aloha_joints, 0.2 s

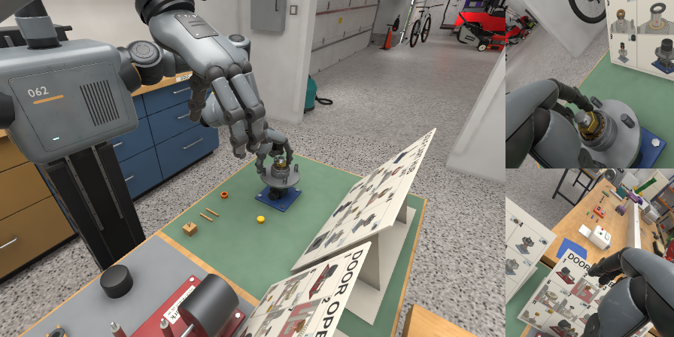R joints 99 39 -52 73 -114 95 -130, 611 21 404, 0 0 -100, 100 0 0, 96, tips 17 -13 122, 29 106 123, 6 107 125, -18 107 121. L joints 58 83 -69 131 55 -104 134, 497 318 136, 1 2 -100, -31 -95 -2, 53, tips 16 -1 123, 28 -97 124, 6 -44 75, -13 -40 66. Torso joints 682. Camera 843 -201 554, -52 64 -57, 78 63 0
[1.011, 1.444, -1.209, 2.295, 0.964, -1.809, 2.343, 0.55, 0.016, -0.001, 0.123, 0.028, -0.097, 0.124, 0.006, -0.044, 0.075, -0.013, -0.040, 0.066, 1.720, 0.675, -0.915, 1.269, -1.989, 1.655, -2.269, 1.00, 0.017, -0.013, 0.122, 0.029, 0.106, 0.123, 0.006, 0.107, 0.125, -0.018, 0.107, 0.121, 0.682]

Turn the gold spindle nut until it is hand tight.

[1.012, 1.434, -1.210, 2.288, 0.960, -1.811, 2.343, 0.52, 0.016, -0.002, 0.123, 0.027, -0.091, 0.125, 0.006, -0.044, 0.075, -0.013, -0.040, 0.066, 1.720, 0.676, -0.915, 1.270, -1.988, 1.656, -2.269, 1.00, 0.017, -0.013, 0.122, 0.029, 0.106, 0.124, 0.006, 0.107, 0.125, -0.018, 0.107, 0.121, 0.682]
